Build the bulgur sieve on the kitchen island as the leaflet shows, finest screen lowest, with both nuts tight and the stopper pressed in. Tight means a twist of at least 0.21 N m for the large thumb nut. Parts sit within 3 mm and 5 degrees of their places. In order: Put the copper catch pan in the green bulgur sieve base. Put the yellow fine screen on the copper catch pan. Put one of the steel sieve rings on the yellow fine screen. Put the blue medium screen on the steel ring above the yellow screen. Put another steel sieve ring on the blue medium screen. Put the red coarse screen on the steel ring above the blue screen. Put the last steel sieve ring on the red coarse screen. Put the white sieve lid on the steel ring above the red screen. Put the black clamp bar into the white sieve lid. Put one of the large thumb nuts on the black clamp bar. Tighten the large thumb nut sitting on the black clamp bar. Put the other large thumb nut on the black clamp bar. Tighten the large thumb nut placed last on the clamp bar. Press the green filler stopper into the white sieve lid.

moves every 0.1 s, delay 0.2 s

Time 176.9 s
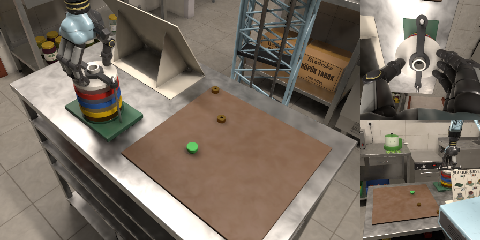C544 R436632442500600500433500425079t500450676i530548679m500553678r470546678e520499491

R517471497500494500500m500497500
R529482494500489499500
R539492490501485499500
R544496489501484500500
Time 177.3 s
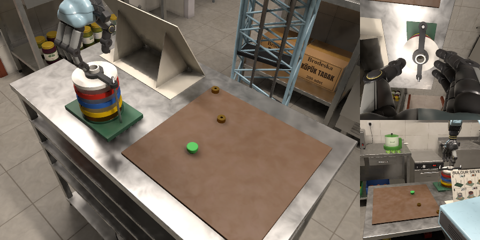C544 R439620442500600500435500424071t500452676i530547679m500546678r470546678e524492493

R547500487500484500500
R548502486500484500500
R548501486500484500500
R550500486500484499500
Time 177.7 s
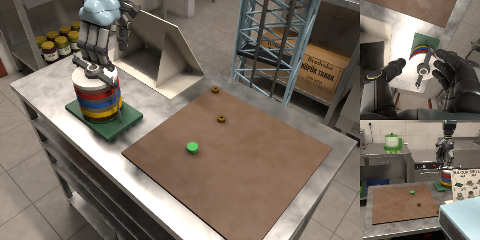C544 R456618437500600500453500412071t500452676i530546679m500546678r470546678e533484494

R549501490501484499500
R547505492500484499500
R544510495500484500500
R544514497500484500500e516494497
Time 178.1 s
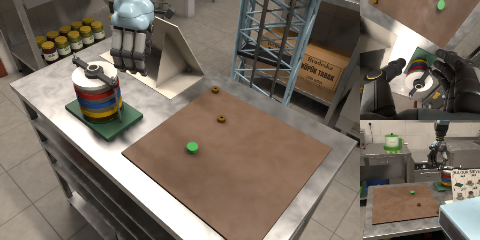C544 R475618432500600500474500403071t500452676i530546679m500546678r470546678e541478495

R545519500501484500500
R546522500500484499500
R545523501500485499500
R544521502500485500500
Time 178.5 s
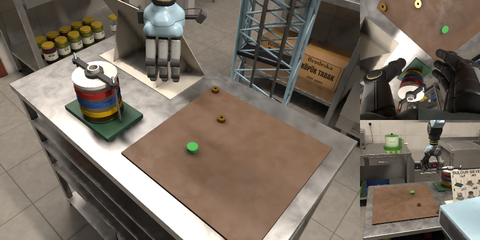C544 R493624430500600501496501400071t500452676i530546679m500546678r470546678e548475494

R544520502500484500500
R544520502500484500500
R542520502500484499500
R541521502500485499500
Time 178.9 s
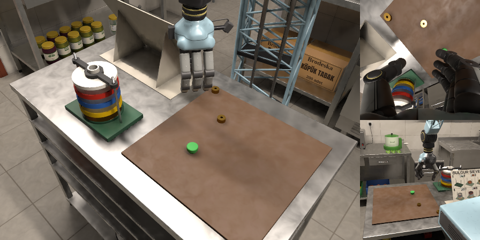C544 R511633431500600501518501402071t500452676i530546679m500546678r470546678e552475493

R537522501500486500500
R532523501500487500500
R522525501500492500500
R512527501
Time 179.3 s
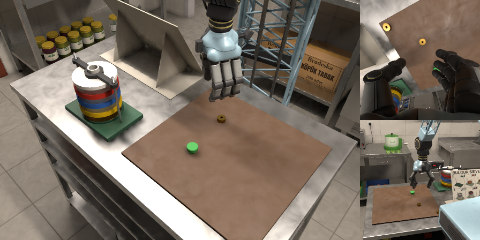C544 R527641431500600501539501408071t500452676i530546679m500546678r470546678e555476489

R505526501
R502524500
R500519500
R500515501
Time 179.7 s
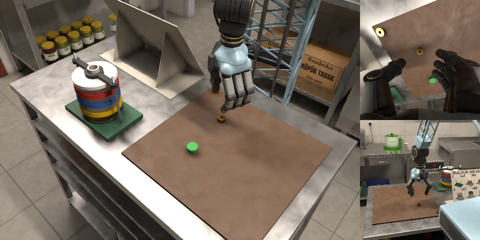C544 R533652431500600501545501411071t500452676i530546679m500546678r470546678e556481483

R499510501
R500506500
hold
R500500500
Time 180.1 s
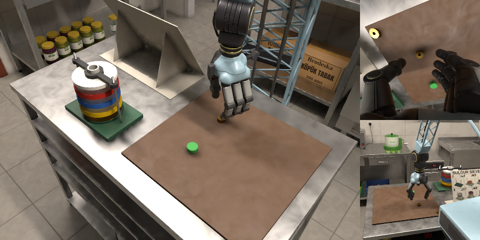C544 R534658432500600501545501411071t500452676i530546679m500546678r470546678e554486480

hold
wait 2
Rt500497501i500505501m500503501r500505501
Rt500485504i500520501m500514503r500523502
Rt500474504i500555493m500527503r500548497
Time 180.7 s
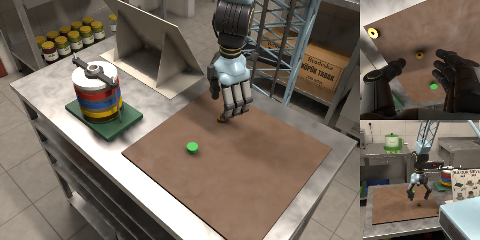C544 R533659431500600501545501411071t500452676i530546679m500546678r470546678e554486479

Rt500464501i500562485m500538500r500568481
Rt500470498i500553479m500529498r500547484
Ri500526485m500518497r500525486
Rt500488496i500512491m500507498r500512491
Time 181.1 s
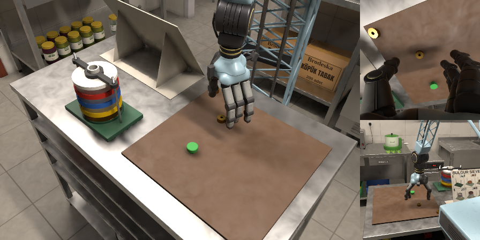C544 R533659431500600501545501411120t500429680i530594675m500572682r470593676e554486479

Rt500494498i500507494r500510492
Rt500497498i500505496
R500501500500499500500t500503499m500497499
R500502500500498500500t500507500m500493500
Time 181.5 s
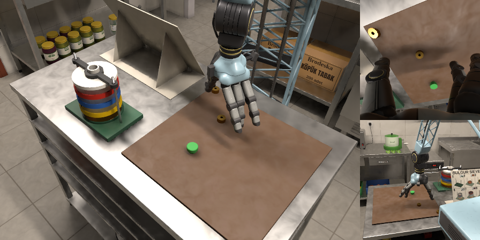C544 R533659431500600501545501411152t500408677i530622659m500590679r470622659e554486479

R499503500500496500500t500509500m500491500
R499504500500496500500t500510500m500490500
R499504501500496500500t500510499m500490499
R500503501500496500500t500508499m500490499
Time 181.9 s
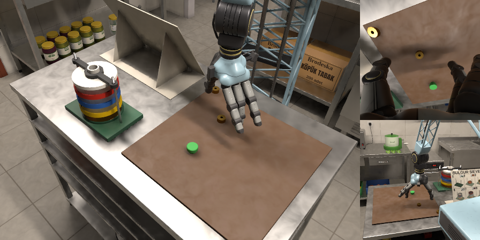C544 R533659431500600501547501412145t500414676i530625657m500583679r470624658e553487479

R500502500500496500500t500507499m500490499
R500503500500496500500t500506500m500490500
R500503500500496500500t500506500m500489500
R500503501500496500500t500507500m500489500
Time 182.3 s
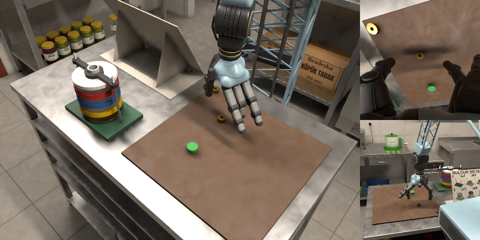C544 R533661432500600501552501415122t500425676i530625657m500570678r470624658e552488479

R500502501500496500500t500508500m500488500
R500503500500496500500t500509500m500488500
R500503499500496500500t500509500m500488501
R500503499500496500500t500509500m500488500
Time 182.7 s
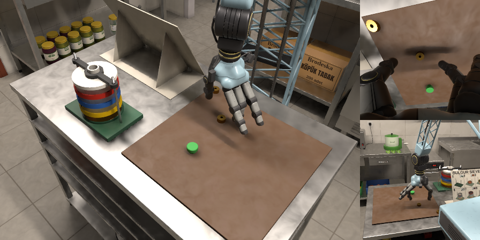C544 R533662432500600501557501418101t500432676i530625657m500557678r470624658e551488479

R500503500500497500500t500509500m500489500
R500503501500497500500t500509500m500489500
R500503501500496500500t500509500m500489500
R500503500499496500500t500509500m500495500
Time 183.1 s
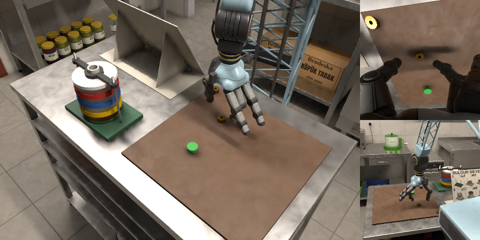C544 R533663431500600501561501421078t500442676i530625657m500542678r470624658e550489478

R500503500499496500500t500511500m500496500
R500503500500496500500t500512500m500498500
R500504500500496500500t500512500
R500504500500496500500t500503500
